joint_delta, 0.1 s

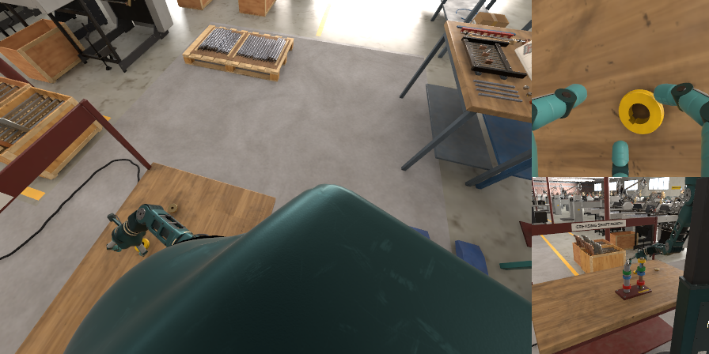R joints -4 24 56 66 -58 94, 569 174 47, 18 36 -91, -40 -82 -41, 75, tips 0 -46 153, 40 23 153, -40 23 152. Torso joints 775. Base. Camera 71 -51 852, 31 -38 -87, -78 -63 0

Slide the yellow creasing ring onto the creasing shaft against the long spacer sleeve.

R501505485506499486501t500500500i500500500m500500500 B500500500
